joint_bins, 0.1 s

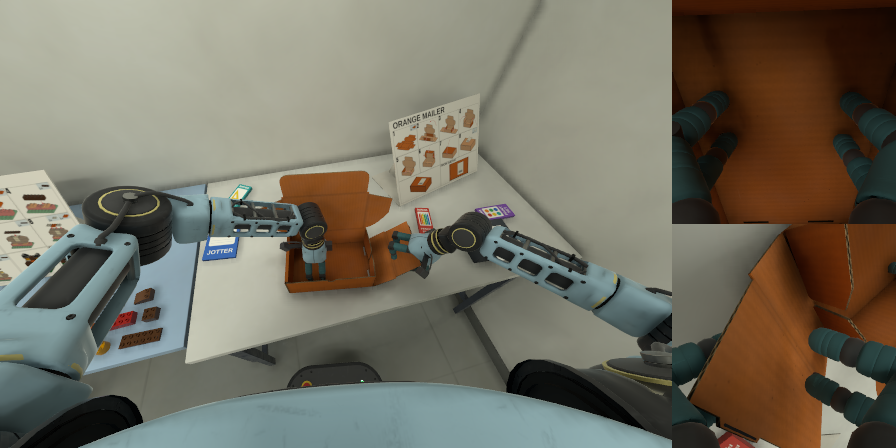R joints 18 66 -44 116 72 -54 -25, 416 -208 73, 21 44 -87, 43 76 48, 34, tips 19 -27 112, 19 23 110, -19 23 110, -19 -25 112. L joints 79 14 -115 82 83 -61 -109, 440 30 17, 0 0 -100, 100 -3 0, 80, tips 19 48 131, 19 -48 131, -19 -46 131, -19 49 131. Torso joints 761. Base. Head -4 54. Camera 125 -7 652, 59 -4 -81, -7 -100 0

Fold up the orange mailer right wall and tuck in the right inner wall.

141 117 124 124 129 111 115 87 128 128 128 128 128 128 128 128 128 128 128 128 128 128 128 128 128 128 128 180 128 128 128 128 128 128 128 128 128 128 127 128 128 128 128 128 128 128
